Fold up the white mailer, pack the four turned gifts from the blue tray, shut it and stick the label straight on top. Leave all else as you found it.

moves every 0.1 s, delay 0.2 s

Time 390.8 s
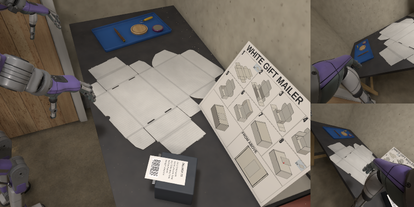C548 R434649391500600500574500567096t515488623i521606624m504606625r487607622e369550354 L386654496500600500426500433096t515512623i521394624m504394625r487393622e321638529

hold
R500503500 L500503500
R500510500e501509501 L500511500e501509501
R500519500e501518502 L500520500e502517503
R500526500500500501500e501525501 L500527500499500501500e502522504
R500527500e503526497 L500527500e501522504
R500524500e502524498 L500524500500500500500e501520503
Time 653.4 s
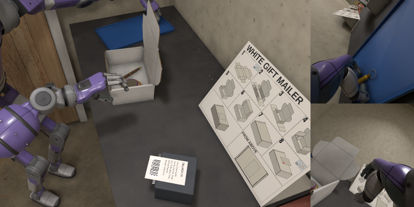C548 R465655410564571530564430530052t515513624i521581625m504580626r487581621e370649332 L496697585526595519440500580018t517477606i517432608m506456574r490460566e415644553

Lt501491497i502509496m501500497r500500497
Lt500494498i501507498m501500497r500500497
Lt500499501i500501502m500500502r500500502
Lt500500502i500501503
Lt500499502i500502502
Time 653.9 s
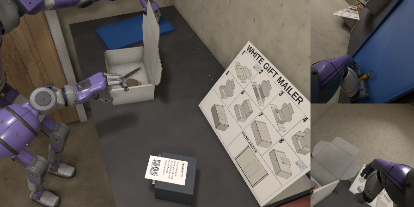C548 R465655410564571530564430530052t515513624i521581625m504580626r487581621e370649332 L496697585526595519441500581006t517469604i519440605m507457571r490460563e415644553

Lt500497501i500504501
Lt500495500i500504500
Lt500495500i500505500
Lt500499499i500501499
Lt501498498i501503498m500500498r500500498
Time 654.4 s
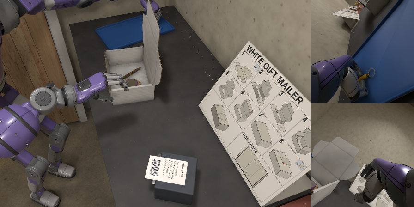C548 R465655410564571530564430530052t515513624i521581625m504580626r487581621e370649332 L496697585526595519441500581003t517467607i518442608m506457574r490460566e415644553

Lt501497497m500500497r500500497
Li501504498m500500497
Lt500497499m500500497r500500497
Lt499499500i500503499m500500497r500500497
Lm500500497
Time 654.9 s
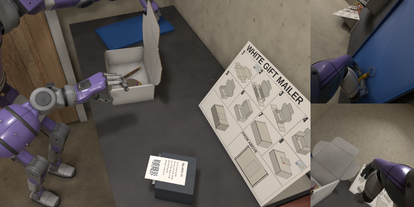C548 R465655410564571530564430530052t515513624i521581625m504580626r487581621e370649332 L496697585526595519441500581002t518466606i519442608m506457571r490460564e415644553

Lr500499498
hold
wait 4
L500497501
L501493501
L501490501
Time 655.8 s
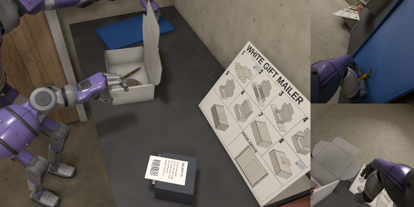C548 R465655410564571530564430530052t515513624i521581625m504580626r487581621e370649332 L496697585526595519441500581002t517466606i518442608m506457568r490459560e415644553

L500489500
L500486500
L500482500
L500486501
hold
